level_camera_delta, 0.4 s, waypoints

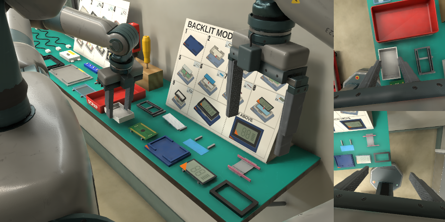R 157 321 486, 0 100 0, 43 0 -90, 128. L -162 513 886, -16 97 20, 79 0 62, 55. Camera 550, -1 50 86, 100 1 0

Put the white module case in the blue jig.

R500500500500500500500 L606472384500499494490
